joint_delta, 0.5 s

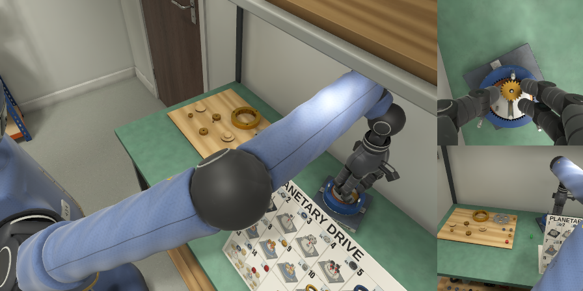R joints 136 29 -144 71 -79 44 -57, 887 -443 96, 0 0 -100, -99 12 0, 25, tips 0 -25 177, 15 23 178, -15 22 178. Torso joints 340. Base. Camera 293 -747 844, 34 62 -71, 87 -49 -2

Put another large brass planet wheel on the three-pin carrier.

R513481488469473527464502t500499500i500500500m500501500 B500500500
